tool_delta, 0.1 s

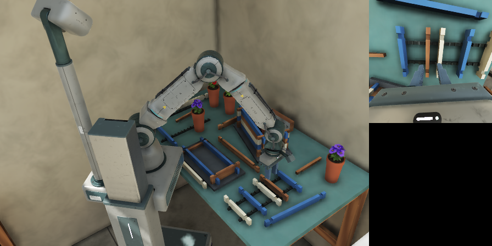R 270 1031 1022, 0 100 0, -77 0 -64, 31. Base. Camera 1913, -5 59 81, 100 9 0

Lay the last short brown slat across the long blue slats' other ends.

R513494500500500511494 B500500500
